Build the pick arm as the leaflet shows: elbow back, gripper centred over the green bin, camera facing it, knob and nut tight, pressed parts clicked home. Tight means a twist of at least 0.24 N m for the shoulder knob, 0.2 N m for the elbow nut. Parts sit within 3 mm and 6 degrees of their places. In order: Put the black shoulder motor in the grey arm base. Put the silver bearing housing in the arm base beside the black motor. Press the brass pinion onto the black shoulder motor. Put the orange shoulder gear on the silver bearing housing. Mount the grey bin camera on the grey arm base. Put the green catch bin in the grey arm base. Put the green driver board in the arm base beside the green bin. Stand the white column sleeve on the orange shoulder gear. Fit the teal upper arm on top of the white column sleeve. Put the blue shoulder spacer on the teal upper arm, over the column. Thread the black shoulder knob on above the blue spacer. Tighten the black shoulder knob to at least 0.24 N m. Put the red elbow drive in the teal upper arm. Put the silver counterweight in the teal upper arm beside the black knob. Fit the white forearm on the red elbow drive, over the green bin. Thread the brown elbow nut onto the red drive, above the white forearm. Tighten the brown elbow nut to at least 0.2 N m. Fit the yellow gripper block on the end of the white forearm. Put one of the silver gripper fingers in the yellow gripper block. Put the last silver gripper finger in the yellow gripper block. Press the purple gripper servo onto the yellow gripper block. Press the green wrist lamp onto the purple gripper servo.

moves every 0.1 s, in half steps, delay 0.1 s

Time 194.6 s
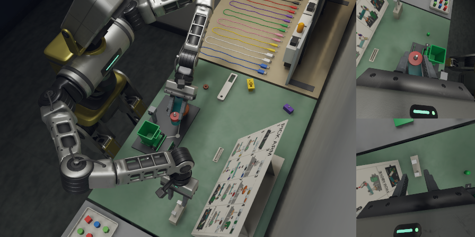C558 R481776339488597477412500547041e420704335 L478767415472571435408500540034e513702515

hold
hold
L500504500501502498514
hold
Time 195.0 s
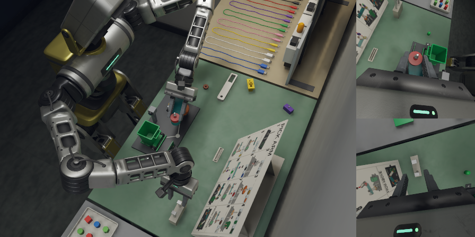C558 R480776339488597477412500547041e420704335 L478769415472570435408500539034e513703515

L500500500500500500500
hold
hold
hold
L502476501
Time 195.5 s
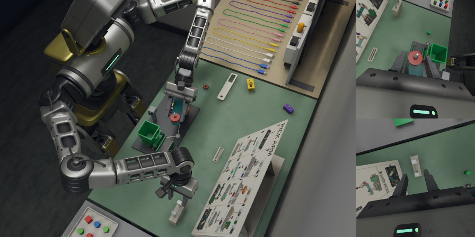C558 R480776339488597477412500547041e420704335 L478769415472571435408500540048e513703515

L502452505501502498500
L505438528503510497500
L506440557508520497500
L508464582511530496500
